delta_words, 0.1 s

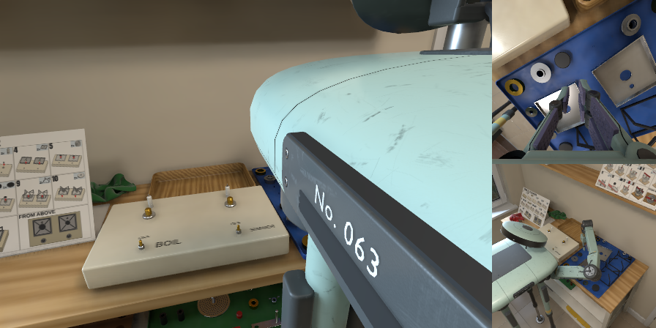R 158 311 705, 0 100 0, 26 0 97, 16. Base. Camera 443, -1 39 92, 100 4 0

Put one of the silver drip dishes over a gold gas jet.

R right 28 down 6 away 5 ccw 10 B500500500
